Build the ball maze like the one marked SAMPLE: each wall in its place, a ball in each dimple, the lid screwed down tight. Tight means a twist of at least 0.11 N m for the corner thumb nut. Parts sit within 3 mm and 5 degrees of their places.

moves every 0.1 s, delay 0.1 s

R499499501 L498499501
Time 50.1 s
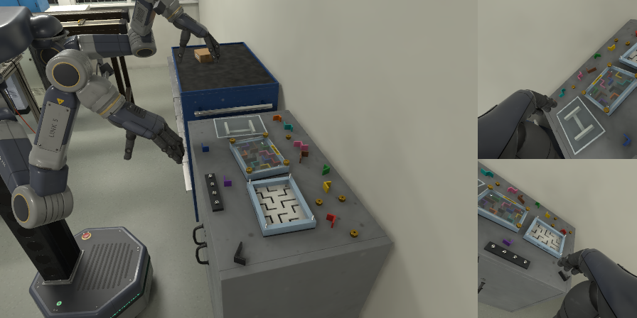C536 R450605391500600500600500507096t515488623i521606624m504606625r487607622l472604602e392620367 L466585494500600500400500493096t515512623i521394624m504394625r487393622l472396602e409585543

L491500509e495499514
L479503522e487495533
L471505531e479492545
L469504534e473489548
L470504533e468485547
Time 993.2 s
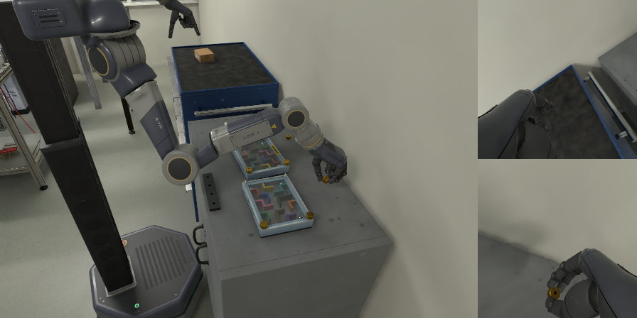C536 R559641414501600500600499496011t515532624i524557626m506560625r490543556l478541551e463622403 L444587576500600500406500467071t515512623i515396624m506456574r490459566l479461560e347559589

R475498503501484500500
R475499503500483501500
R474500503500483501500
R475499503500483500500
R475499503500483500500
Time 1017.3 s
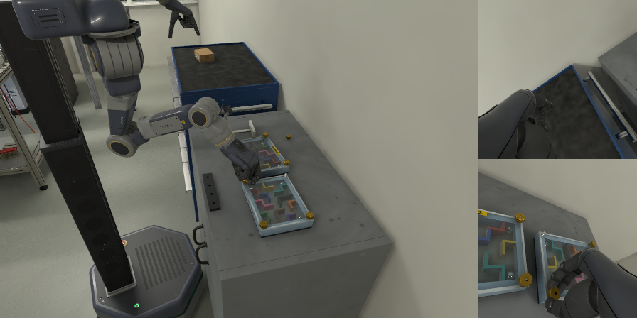C536 R505650422500600500593500464011t515532624i524557625m506559625r490543556l478541551e412631448 L444587576500600500406500467071t515512623i515396624m506456574r490459566l479461560e347559589

R500500498499518500500e504502496
R500501498500518500500e506503494
R500501497500518500500e508504489
R499501498500519501500e511506477
R500500498500519501500e516508467
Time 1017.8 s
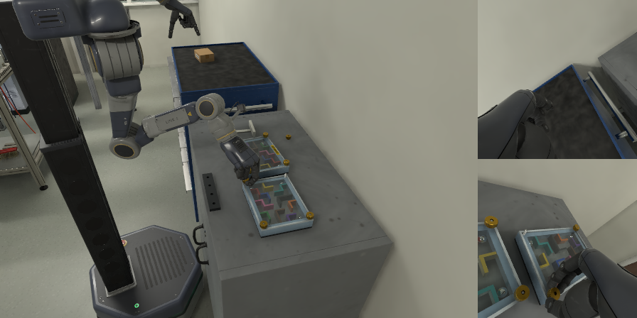C536 R505650422501600500575499434011t515532624i524556625m506559625r490543556l478541551e414632445 L444587576500600500406500467071t515512623i515396624m506456574r490459566l479461560e347559589

R500501498501518500500e521508458
R499501498501518500500e527506447
R499500498500518501500e533501444
R499501497500518501500e533497455
R499500497501514501500e526496473
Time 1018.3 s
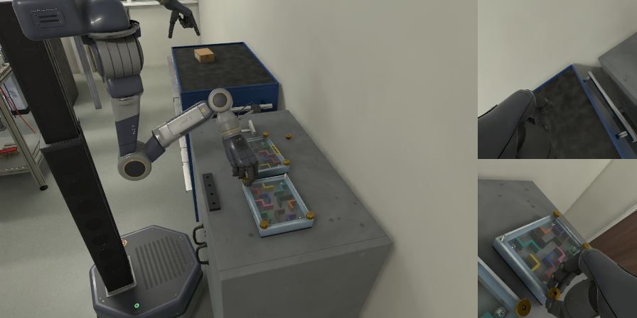C536 R505650422501600499545499411011t515532624i524556625m506559625r490543556l478541551e429635418 L444587576500600500406500467071t515512623i515396624m506456574r490459566l479461560e347559589

R499500498501510501500t500515496m500494498e517498488
R499500498500508501500e510499501
R500499498501507500500e505501512
R499500498501507500500e501502519
R499500499500507500500t502516495m500494497e500502520
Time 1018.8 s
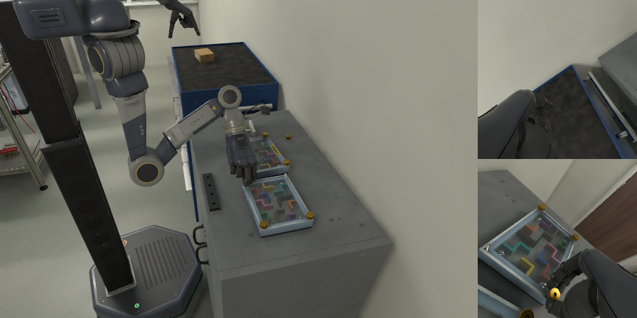C536 R505649422500600500529500404011t514531625i524556625m506559626r490543556l478541551e434634418 L444587576500600500406500467071t515512623i515396624m506456574r490459566l479461560e347559589

R499500498500506500500e500501519
R499500498500506500500e500501517
R499500498500506500500e501500516
R499500498500506500500e502500516
R499500497500506500500e502500517
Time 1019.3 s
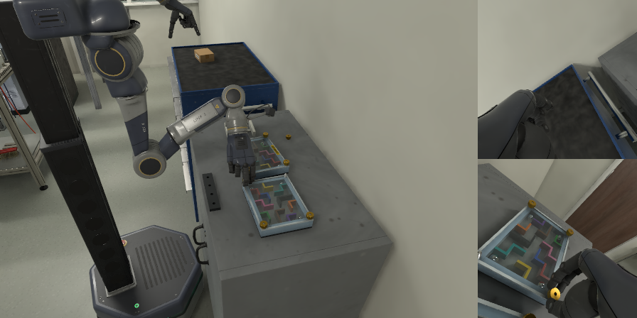C536 R505649422501600500516499401011t514531624i524556625m506559625r490543556l478541551e434635429 L444587576500600500406500467071t515512623i515396624m506456574r490459566l479461560e347559589

R499500497501507500500e503499520
R499500498501509500500e503498521
R499500498500510500500e505497521
R499500498500510501500e505496521
R499500498500510501500e505496520
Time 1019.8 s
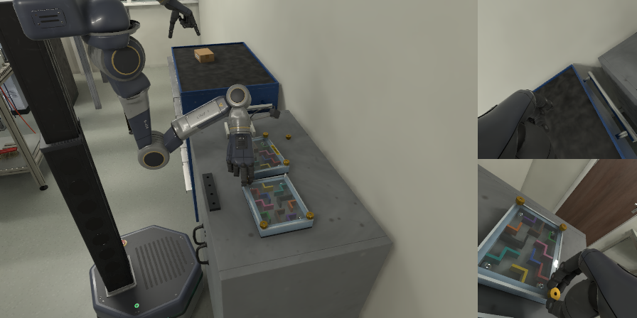C536 R505649421500600500500500400011t514531624i524556625m506559625r490543556l478541551e436634440 L444587576500600500406500467071t515512623i515396624m506456574r490459566l479461560e347559589

R498501498500508500500e504496516
R498500498500504500500
hold
hold
hold
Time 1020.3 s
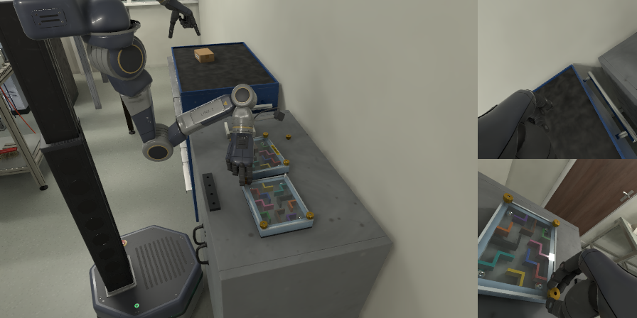C536 R505650421500600500491500400011t515532624i524556625m506559625r490543556l478541551e437633444 L444587576500600500406500467071t515512623i515396624m506456574r490459566l479461560e347559589

hold
hold
hold
Rt503515495i498493497
hold
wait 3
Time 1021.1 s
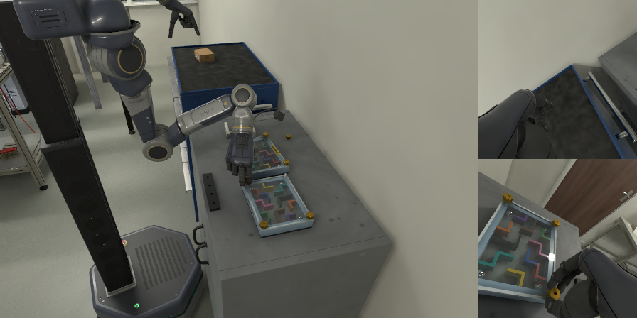C536 R504650421500600500491500400011t516531624i524556625m506559625r490543556l478541551e437633444 L444587576500600500406500467071t515512623i515396624m506456574r490459566l479461560e347559589

hold
hold
hold
hold
hold
Rt500515496
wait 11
Rt500508498i499497499m500497499
Rt501500500i500499500m500499500
Rt500499500i500501500m500502500
Rt500498500i500503500m500503500
Rt500497500i500504500m500504500
Rt500493500i501511500m500508500r500499502l500499501
Rt500494499i500510500m500507500r500497503l500499504
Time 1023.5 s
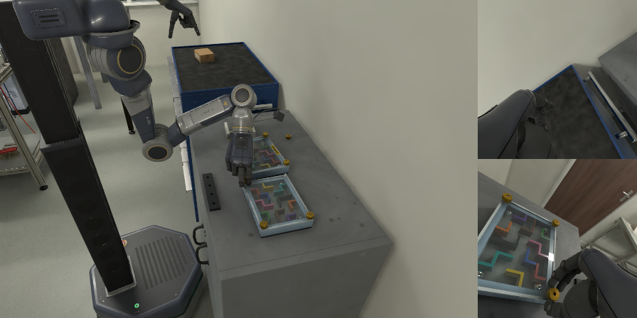C536 R504650421500600500491500400019t516527625i524560625m506562625r490543556l478541551e437633444 L444587576500600500406500467071t515512623i515396624m506456574r490459566l479461560e347559589

Rt500498499i499507500r500498506l500499503
Ri499502500r500499504l501499505
R500500499l501499504
Rt499501500r500500502l501499504
Rr500500502l500500502
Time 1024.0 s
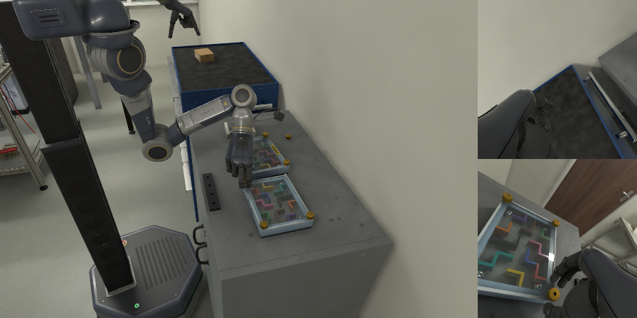C536 R504650421500600500491500400030t516524624i524569625m506569625r490540562l479539557e437633444 L444587576500600500406500467071t515512623i515396624m506456574r490459566l479461560e347559589

Rr500500502l500500502
Rr500500502l500500501
Rr500500502
Rr500500502
hold
R499500500500496500500
R499501501500490500500
R498501500500482500500
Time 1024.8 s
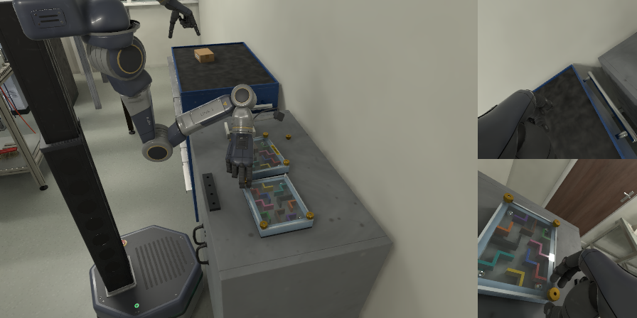C536 R504650422500600500496500400029t515524624i524569625m506569625r490540566l479539560e435633442 L444587576500600500406500467071t515512623i515396624m506456574r490459566l479461560e347559589

R499500499500474500500
R499499499501470500500
R499500499501470500500
R500500498500471499500
R500500498500471499500
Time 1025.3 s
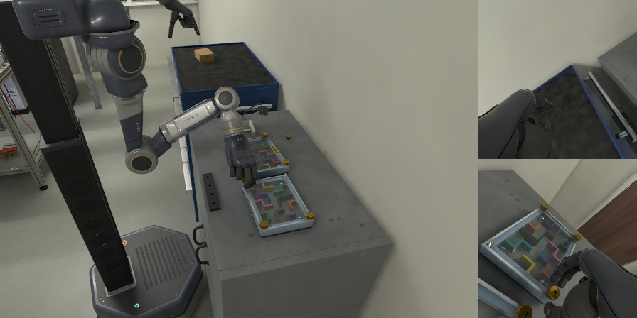C536 R504650422499600500540500408029t515524624i524569625m506569625r490540566l479539560e426635431 L444587576500600500406500467071t515512623i515396624m506456574r490459566l479461560e347559589

R499500499500470500500
R499500499500470500500
R500499499501471500500
R500499499501471500500
R499500499500470500500e484493480
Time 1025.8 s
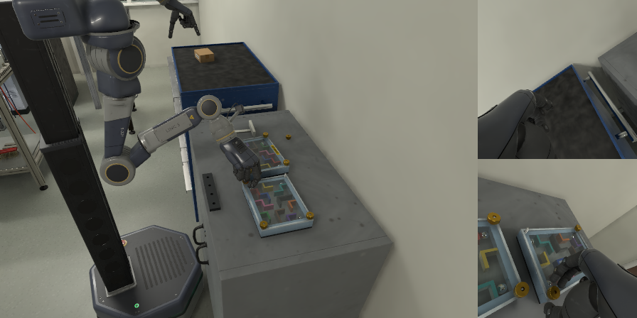C536 R504650422499600500586500449029t515524624i524569625m506569625r490540566l479539560e413633415 L444587576500600500406500467071t515512623i515396624m506456574r490459566l479461560e347559589

R499500499500470499500e486493482
R499500499501471499500e490494487
R499500499501471500500e494496491
R499500500500470500500
R499500500500470500500
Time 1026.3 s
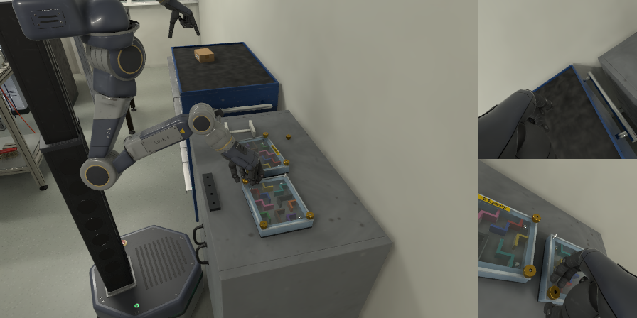C536 R504650422500600500600500503029t515524624i524569625m506569625r490540566l479539560e408630408 L444587576500600500406500467071t515512623i515396624m506456574r490459566l479461560e347559589

R499500499500470500500
R499500499501470500500e513502497
R499500499501470500500e516500490
R499500499500470500500e517497480
R499500499500470500500
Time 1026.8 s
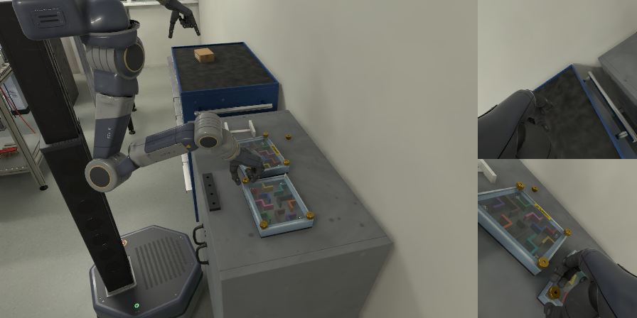C536 R504650422500600500585500552029t515524624i524569625m506569625r490540566l479539560e414631406 L444587576500600500406500467071t515512623i515396624m506456574r490459566l479461560e347559589

R500499498500470500500
R500499498501471500500
R500499499501471499500
R499500500500475499500
R499500500500481500500
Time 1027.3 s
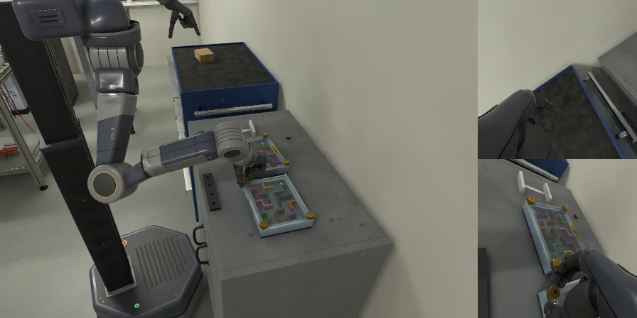C536 R504650421500600500544500590029t515524624i524569625m506569625r490540566l479539560e425623388 L444587576500600500406500467071t515512623i515396624m506456574r490459566l479461560e347559589

R499499499500489500500
R499499499
hold
hold
hold
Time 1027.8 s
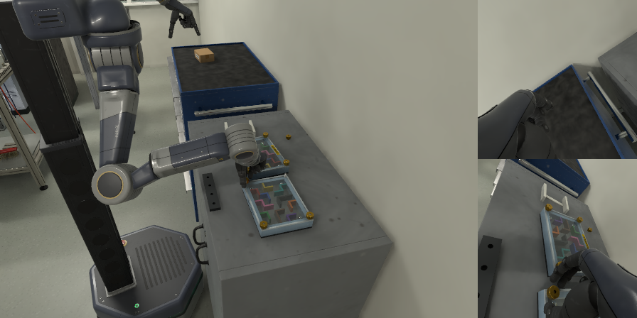C536 R504650421500600500526500597029t515524624i524569625m506569625r490540566l479539560e429620383 L444587576500600500406500467071t515512623i515396624m506456574r490459566l479461560e347559589

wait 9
Rt500504500i500495500m500495500
hold
Ri500495500m500495500
Rt500503500i500495500m500495500
Rt500503500i500495500m500495500
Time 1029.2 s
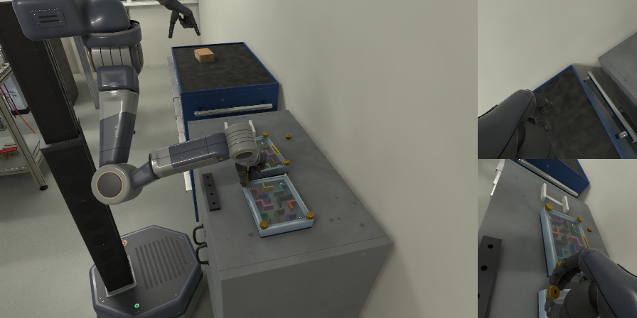C536 R504650421500600500526500596020t515528624i524564625m506563625r490540566l479539560e429620383 L444587576500600500406500467071t515512623i515396624m506456574r490459566l479461560e347559589

Rt500503500i500495500m500495500
Rt500503501i500499500m500499500
Rt500504500
Rt500504499i499496499m500497498
Rt501508497i499493498m500493497r500500497l500500498
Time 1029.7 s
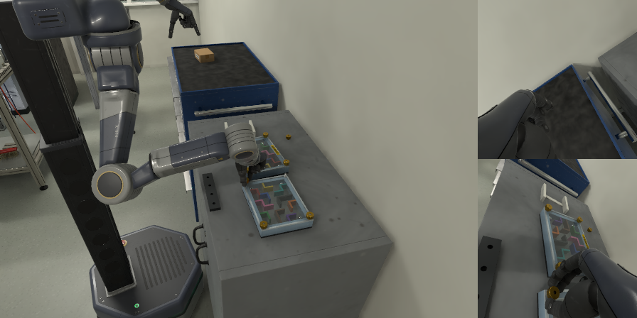C536 R504650421500600500526500596013t515532624i524560626m506560626r490540566l479539560e429620383 L444587576500600500406500467071t515512623i515396624m506456574r490459566l479461560e347559589

Rt501512495i498491497m500491496l501500497
Rt501512496r500500497
Rt501513496i498491497r500500497l501501497
Rr500500497
Rr500500497l500500498
Rr500500497l500500498
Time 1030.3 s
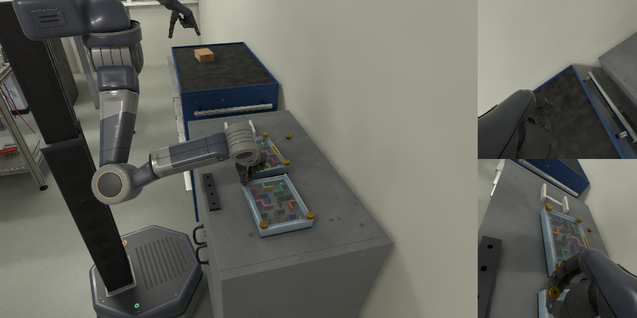C536 R504650422500600500526500596012t515532624i524559625m506559625r490540561l479540555e429620383 L444587576500600500406500467071t515512623i515396624m506456574r490459566l479461560e347559589

R499500499500504500500
R499500499500509500500r500501497l500501498
R499500499500516500500e487511516
R499500499500522500500
R498500499500525500500t502513496r499501499l500501499
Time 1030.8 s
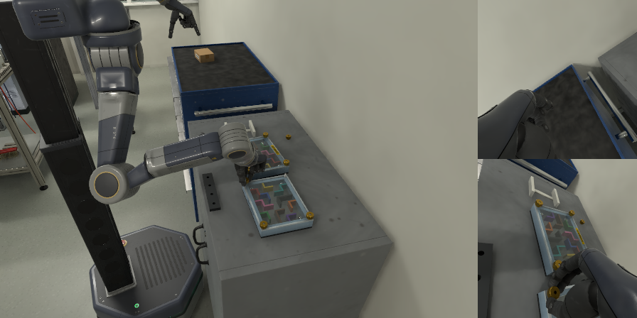C536 R504650422500600500543500590011t514532624i524559625m506559625r490541557l479541552e426623387 L444587576500600500406500467071t515512623i515396624m506456574r490459566l479461560e347559589

R498500499500526500500
R498501499500526500500
R498501499500526500500t503513496r500502499 L499499499
R498500499500526501500
R499500499500526501500
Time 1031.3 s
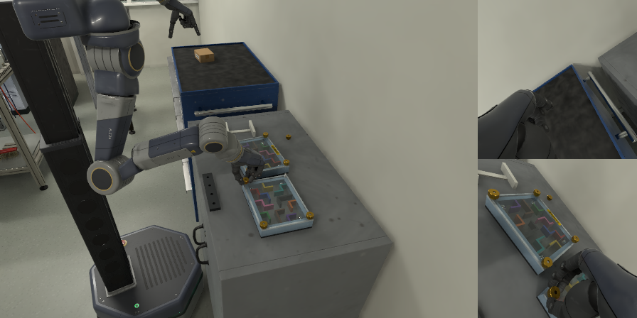C536 R504650422500600500581499558011t514532624i524559625m506559625r490543556l478542551e416630403 L444587576500600500406500467071t515512623i515396624m506456574r490459566l479461560e347558589

R499500499500525500500
R498500499499525500500
R498500499499526500500
R499500499500526500500
R499500499500526500500
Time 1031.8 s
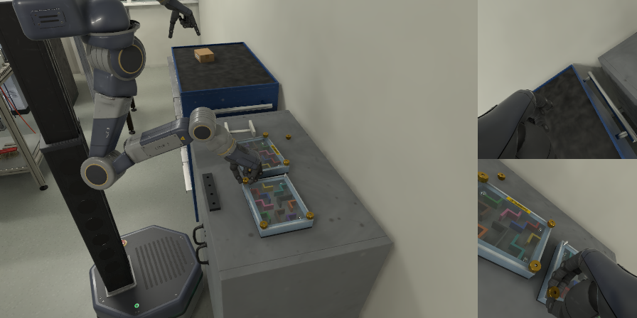C536 R504650421500600500599500513011t515532624i524559625m506559625r490543556l478542551e409630410 L444587576500600500406500467071t515512623i515396624m506456574r490459566l479461560e347558589

R499500499500526500500
R499500499500525500500
R499500499500525500500
R499500499500526500500
R499500499500526500500
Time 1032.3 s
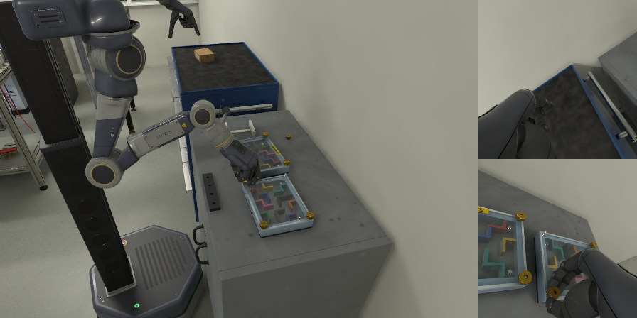C536 R504650421501600500592499460011t515532624i524559625m506558625r490543556l478542551e411632413 L444587576500600500406500467071t515512623i515396624m506456574r490459566l479461560e347558589

R499500500500526501500
R499500500500526501500
R499500499500526500500
R499499499500525500500
R499499499500525500500
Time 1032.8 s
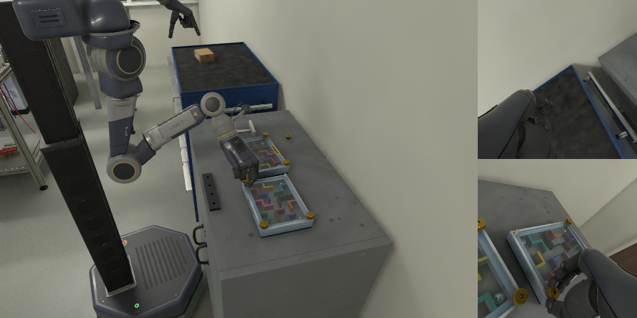C536 R504650421500600500562500421011t515532624i524559625m506558625r490543556l478542551e420635423 L444587576500600500406500467071t515512623i515396624m506456574r490459566l479461560e347559589

R500500499500526500500m499494498
R500500499500526500500
R500500499501526500500
R500500499501526500500
R500500499500525501500
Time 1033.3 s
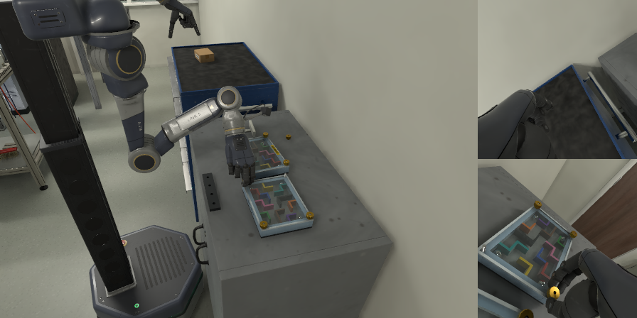C536 R504650422501600500516500401011t515532624i524559625m505558625r490543556l478542551e431635436 L444587576500600500406500467071t515512623i515396624m506456574r490459566l479461560e347559589

R499500499500521501500e517495523
R499500499500516500500e511495521
R499500499500509500500e506497514
R500500499500504500500
hold
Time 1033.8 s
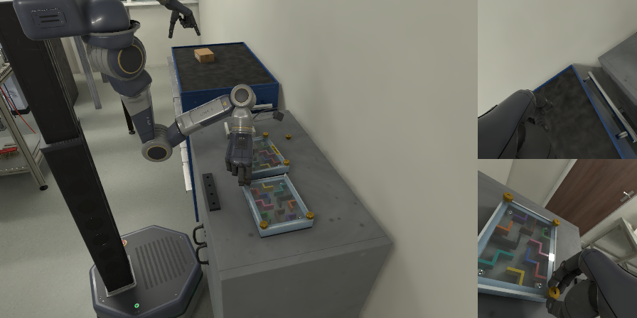C536 R504650422500600500491500400011t515532624i524559625m505558625r490543556l478542551e436633444 L444587576500600500406500467071t515512623i515396624m506456574r490459566l479461560e347559589

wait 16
Rt501514496
hold
hold
hold
R499500499
hold
hold
hold
hold
hold
hold
hold
hold
hold
hold
hold
hold
hold
Rt501509498i499495499m500497499
Rt500502500i500499500m500499500
Rt500499500i500501500m500501500
Rt500498500i500502500m500502500
Rt500497500i500503500m500504500
Rt500495500i500507500m500507500r500499501l500500501
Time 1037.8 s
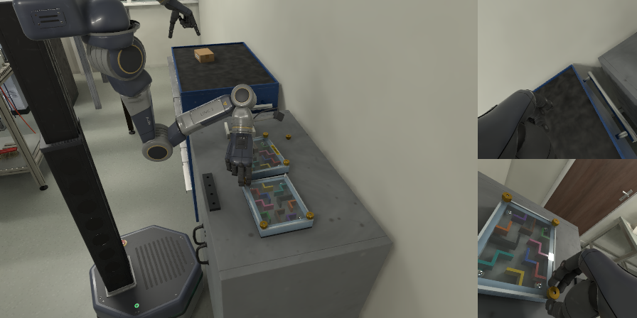C536 R504650422500600500491500400016t514530624i524561626m505560626r490543556l478542551e436633445 L444587576500600500406500467071t515512623i515396624m506456574r490459566l479461560e347559589

Rt501494500i500508500m500508500r500498503
Rt501497500m501506500r500497504l501498505
Rr500499506l500499503
Rr500499504l500499502
Rl501498503
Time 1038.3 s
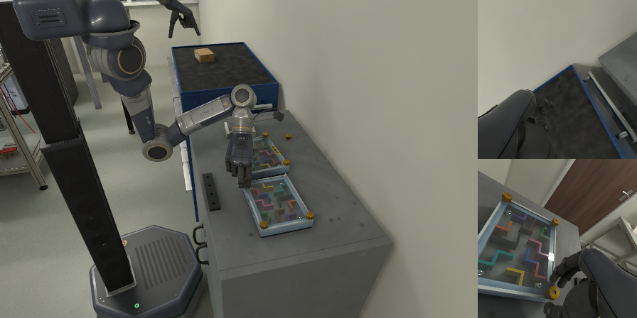C536 R504650422500600500491500400029t515525624i524569626m506569626r490541562l478540555e436633445 L444587576500600500406500467071t515512623i515396624m506456574r490459566l479461560e347559589

Rr500500502
Rr500500502
Rr500500502l500500501
Rr500500502l500501501
hold
Rl500501501
R500500499500496500500l500500501
R500500499500491500500
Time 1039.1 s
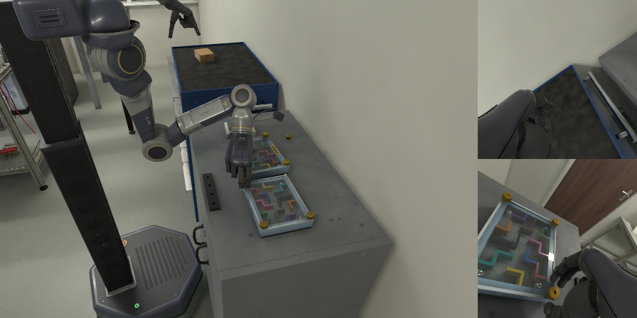C536 R504650422500600500491500400029t515525624i524569626m506569626r490540566l479539559e436633444 L444587576500600500406500467071t515512623i515396624m506456574r490459566l479461560e347559589

R499500499500482500500
R499500499501470500500
R499500499501464500500
R499500498500464500500
R499500499500465500500
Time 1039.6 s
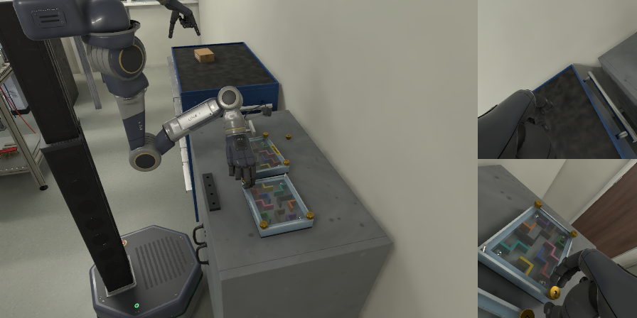C536 R504650422500600500539500408029t515525624i524569626m506569626r490540566l479539560e425635429 L444587576500600500406500467071t515512623i515396624m506456574r490459566l479461560e347559589

R499500499500465499500
R500500499501465499500
R499499499501465500500
R499499499500465500500e480491474
R499500499500465500500
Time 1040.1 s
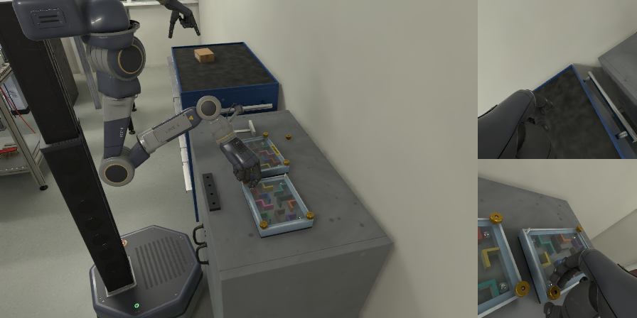C536 R504650422499600500588500453029t515525624i524569626m506569626r490540566l479539560e412632412 L444587576500600500406500467071t515512623i515396624m506456574r490459566l479461560e347559589

R500500499501465500500
R500500498501465500500
R500500498501465499500e497496489
R499500499500465499500e504498490
R499500499500465500500e512501493
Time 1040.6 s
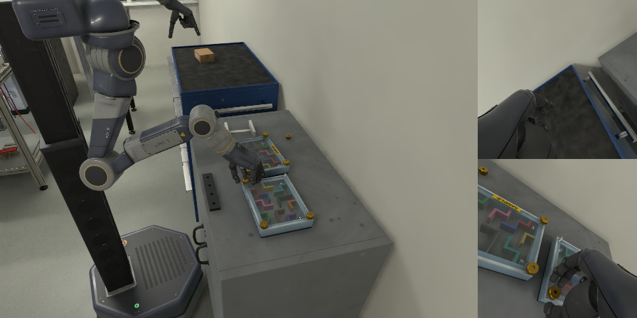C536 R504650421500600500598500518029t515525624i524569626m506569626r490540566l479539560e409630406 L444587576500600500406500467071t515512623i515396624m506456574r490459566l479461560e347559589

R499501499501465500500e517500489
R499500500501464500500e519495477
R499499500500464500500
R499499499500465500500
R499500498501465500500
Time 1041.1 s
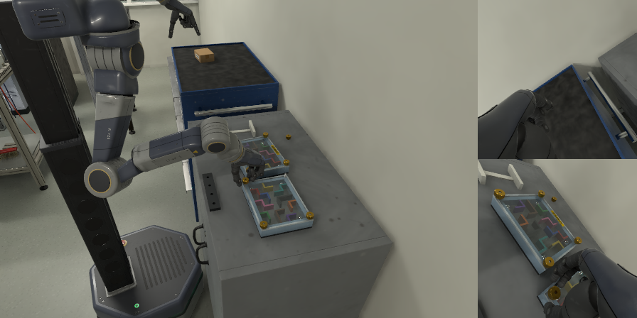C536 R504650422499600499565501576029t515525624i524569626m506569626r490540566l479539560e420626392 L444587576500600500406500467071t515512623i515396624m506456574r490459566l479461560e347559589

R500499499501469500500
R500499500501476499500
R499500500501485499500
R499500500500494500500
hold
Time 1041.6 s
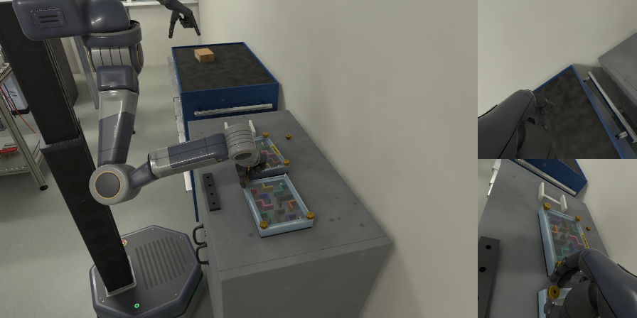C536 R504650421500600500527500596029t515525624i524569626m506569626r490540566l479539560e428619382 L445587576500600500406500467071t515512623i515396624m506456574r490459566l479461560e347559589

hold
hold
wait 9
Rt500505500i500493499m500494499
hold
Ri500494500m500495500
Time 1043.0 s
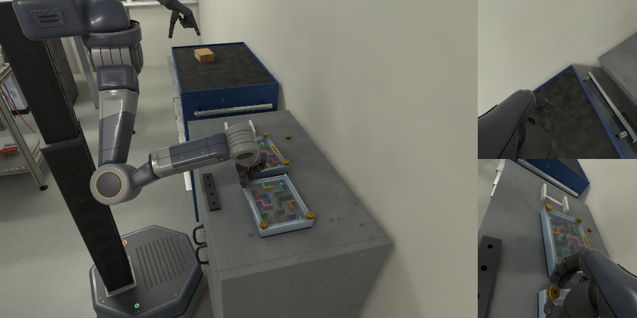C536 R504650422500600500526500597027t515526624i524568626m506568626r490540566l479539560e429619382 L444587576500600500406500467071t515512623i515396624m506456574r490459566l479461560e347558589

Rt500504500i500495500m500496500
Ri500495500m500496500
Rt500504500i500494500m500495500
Rt500499500i499500500m500495500
Rt500504499i499498499m500499499
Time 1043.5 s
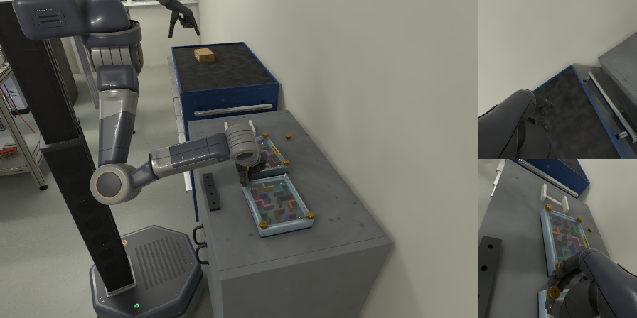C536 R504650422500600500526500597014t515530625i524560626m506560626r490540566l479539560e429619382 L444587576500600500406500467071t515512623i515396624m506456574r490459566l479461560e347558589

Rt501510497i499495498m500498498r500500498l500501498
Rt501512497i499494498m500497498r500500497l501500497
Rl501500497
Ri499494498m500496498r500500497l501500497
Rr500500497
Rl500500498
